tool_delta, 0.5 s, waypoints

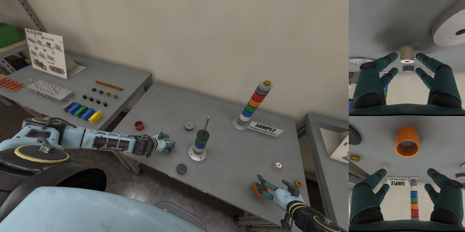R 403 600 123, 15 72 68, -98 0 22, 80, tips 19 -48 131, 19 48 131, -19 48 131, -19 -48 131. L -33 675 355, 52 73 45, -65 0 76, 35, tips 18 25 131, 19 -26 131, -19 -27 131, -19 27 131. Base. Camera 710, 0 78 63, 100 0 0

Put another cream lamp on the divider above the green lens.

R500500500499500498500t500499500i500500500m500500500r500500500 L500500500501500501482t500490500i500509500m500509500r500491500 B500500500
